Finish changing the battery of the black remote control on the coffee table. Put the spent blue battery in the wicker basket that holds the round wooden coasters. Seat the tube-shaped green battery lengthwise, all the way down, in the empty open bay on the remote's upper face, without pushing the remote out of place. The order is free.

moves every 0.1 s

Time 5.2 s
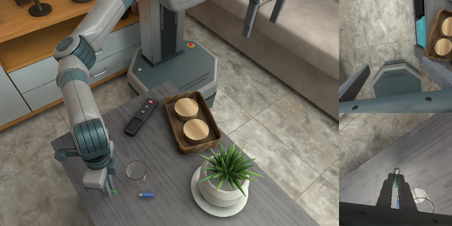C552 R456690323499599490502510599013e427631408 L576629444500600500421500438128e633597495

R509481553503476499500
R510487554503476500500
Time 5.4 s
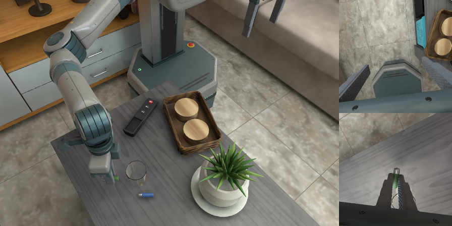C552 R458687332500600491488509599013e419630411 L576629444500600500421500438128e633597495

R510491556503476500500
R510495556504476500500
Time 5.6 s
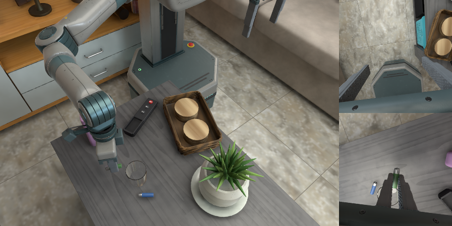C552 R459686341501600492474508596013e412628415 L576629444500600500421500438128e633597495

R510498556504476500500
R510500556503476500500
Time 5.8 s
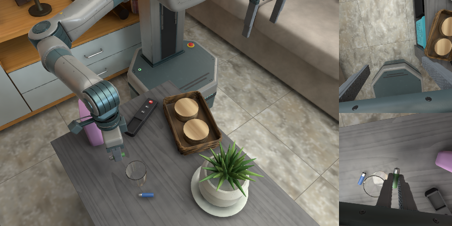C552 R461686351501600494460506592013e406626418 L576629444500600500421500438128e633597495

R510503556503476500500
R510505556503476500500
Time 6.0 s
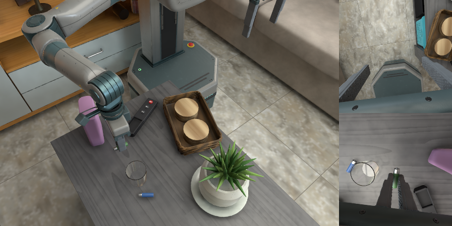C552 R462687360501600495448505585013e401623422 L576629444500600500421500438128e633597495

R510507555503476500500
R510509554503476500500
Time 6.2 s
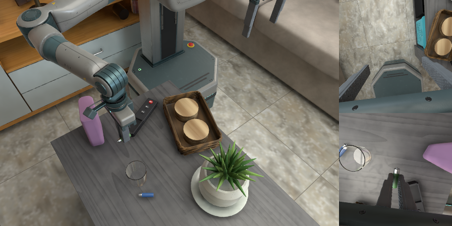C552 R464688369501600497436504577013e398620425 L576629444500600500421500438128e633597495

R509512553502476500500
R509516552502476501500
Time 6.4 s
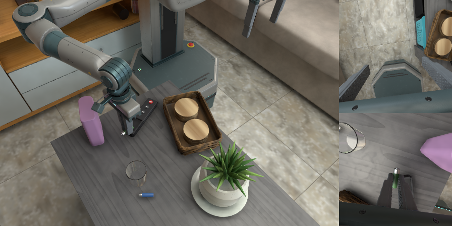C552 R465690378501600498426503567013e395617427 L576629444500600500421500438128e633597495

R508518550502477501500
R507521541502479501500
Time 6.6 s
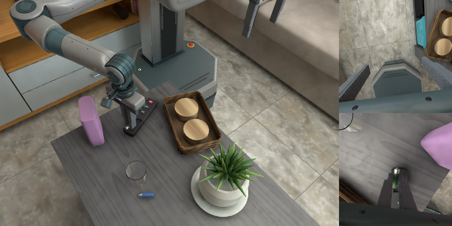C552 R466694387501600499417501556013e393615429 L576629444500600500421500438128e633597495

R505521531502483500500
R503515518501489500500
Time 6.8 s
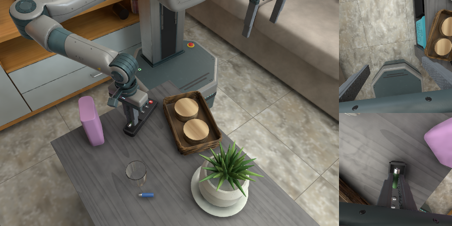C552 R467698391500600500412501548013e392615429 L576629444500600500421500438128e633597495

hold
hold
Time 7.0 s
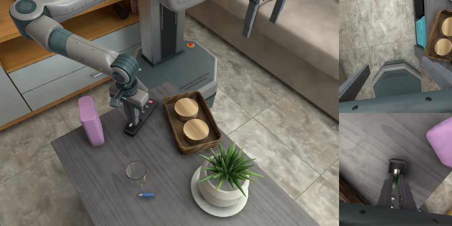C552 R467699392500600500411500545013e392615429 L576629444500600500421500438128e633597495

hold
R500499501
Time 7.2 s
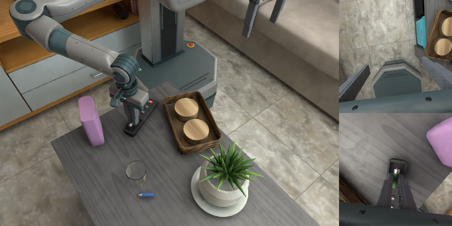C552 R467699392500600500411500545013e392615429 L576629444500600500421500438128e633597495

hold
hold
